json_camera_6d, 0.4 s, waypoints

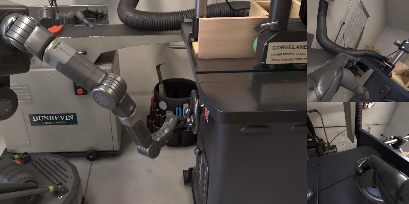R 139 102 1441, 86 10 50, -3 -97 26, 0, tips 22 44 121, 16 55 126, 7 42 68, -10 38 59, -21 38 54. L -246 -365 1500, 90 42 -14, -40 64 -65, 96, tips 15 12 123, 21 -106 124, 4 -106 125, -13 -107 122, -28 -104 102. Camera 1368, -2 -87 -50
{"right": {"position": [0.139, 0.102, 1.441], "rotation": [-0.507, 0.239, 0.828, -0.033, -0.965, 0.259], "gripper": 0.000, "thumb": [0.022, 0.044, 0.121], "index": [0.016, 0.055, 0.126], "middle": [0.007, 0.042, 0.068], "ring": [-0.010, 0.038, 0.059], "little": [-0.021, 0.038, 0.054]}, "left": {"position": [-0.246, -0.365, 1.500], "rotation": [0.187, -0.640, -0.745, -0.404, 0.641, -0.653], "gripper": 0.096, "thumb": [0.015, 0.012, 0.123], "index": [0.021, -0.106, 0.124], "middle": [0.004, -0.106, 0.125], "ring": [-0.013, -0.107, 0.122], "little": [-0.028, -0.104, 0.102]}}

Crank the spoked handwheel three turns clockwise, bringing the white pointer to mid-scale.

{"right": {"position": [0.136, 0.079, 1.459], "rotation": [-0.502, 0.240, 0.831, -0.030, -0.965, 0.261], "gripper": 0.000, "thumb": [0.016, 0.056, 0.115], "index": [0.017, 0.045, 0.123], "middle": [0.008, 0.044, 0.071], "ring": [-0.010, 0.038, 0.058], "little": [-0.021, 0.038, 0.055]}, "left": {"position": [-0.247, -0.365, 1.500], "rotation": [0.186, -0.640, -0.745, -0.406, 0.641, -0.652], "gripper": 0.096, "thumb": [0.015, 0.012, 0.123], "index": [0.021, -0.106, 0.124], "middle": [0.004, -0.106, 0.125], "ring": [-0.013, -0.107, 0.122], "little": [-0.028, -0.104, 0.102]}}
